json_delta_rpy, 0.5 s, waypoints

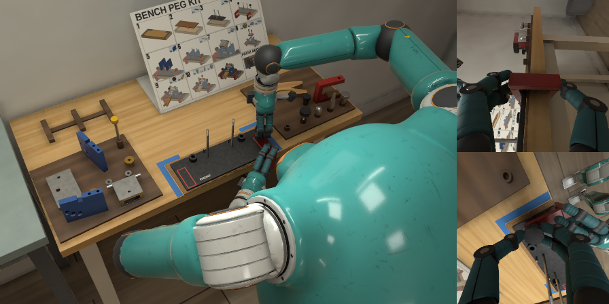R 456 -128 60, 0 -1 -100, -90 44 -1, 23, tips 0 -21 145, 12 20 146, -12 20 146. L 393 -122 -5, 53 -85 0, 1 1 -100, 70, tips 0 47 146, 12 -41 147, -12 -41 146. Base. Camera -203 425 934, 54 -37 -75, -53 -85 3

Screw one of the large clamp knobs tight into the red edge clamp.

{"right": {"position": {"x": -1.6, "y": -1.0, "z": 3.0}, "rotation": {"roll": 0.6, "pitch": -0.7, "yaw": -62.1}, "grip": 0.06, "thumb": {"thumb_x": 0.0, "thumb_y": 28.4, "thumb_z": -14.6}, "index": {"index_x": 0.0, "index_y": -23.0, "index_z": -9.9}, "middle": {"middle_x": 0.0, "middle_y": -23.8, "middle_z": -10.0}}, "left": {"position": {"x": -0.3, "y": -0.1, "z": 0.2}, "rotation": {"roll": -0.2, "pitch": 0.0, "yaw": 0.1}, "grip": 0.44, "thumb": {"thumb_x": 0.0, "thumb_y": -25.7, "thumb_z": -2.9}, "index": {"index_x": 0.0, "index_y": 17.1, "index_z": -2.2}, "middle": {"middle_x": 0.0, "middle_y": 17.2, "middle_z": -1.8}}, "base": {"forward": 0.1, "left": 0.1, "turn_left": 0.0}}
